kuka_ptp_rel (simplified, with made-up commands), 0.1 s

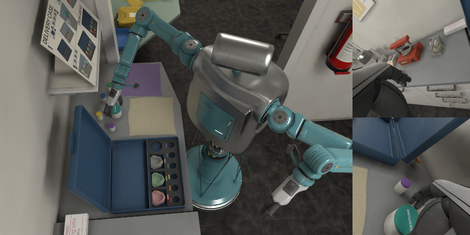R joints 90 98 -122 113 -123 20 -156, 352 -457 48, 0 0 -100, 98 18 0, 73, tips 15 3 124, 21 92 126, 4 91 125. L joints 65 103 -22 124 102 -85 28, 329 415 419, 0 0 -100, -100 0 0, 96, tips 15 12 123, 21 -106 124, 4 -106 125. Torso joints 380. Base. Camera 827 399 1454, -40 -36 -84, -71 70 4

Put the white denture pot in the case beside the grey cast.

R: GRIP(64.9)
R: SET_thumb({thumb_x 0.0, thumb_y 1.1, thumb_z 0.0})
R: SET_middle({middle_x 0.0, middle_y -1.2, middle_z 0.0})
